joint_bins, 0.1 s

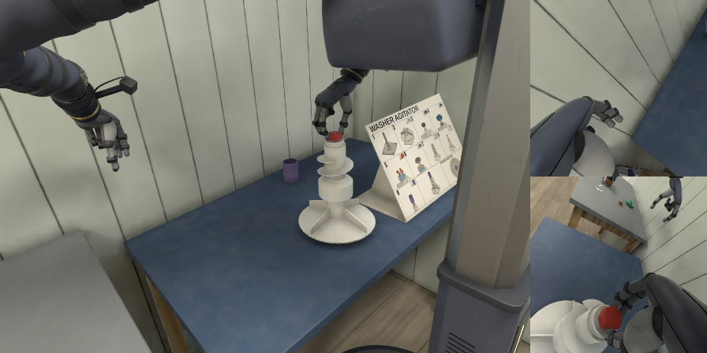R joints 43 66 -86 134 42 -39 10, 315 -139 289, 1 0 -100, 42 91 1, 25, tips 15 26 124, 23 68 125, 6 64 125, -10 43 56, -22 42 51. L joints 62 66 -82 93 79 -36 -3, 560 330 321, -1 0 -100, -87 50 1, 68, tips 15 -5 124, 24 -88 125, 6 -88 125, -10 -40 66, -22 -39 59. Torso joints 900. Base. Camera -217 512 587, 71 -55 -44, -65 -75 -11

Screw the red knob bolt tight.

120 127 133 131 112 120 149 26 126 116 133 129 134 130 128 134 131 128 128 128 128 128 128 128 128 128 128 128 128 128 180 128 128 128 128 128 128 128 128 128 128 128 128 128 128 128 128 128 128 128
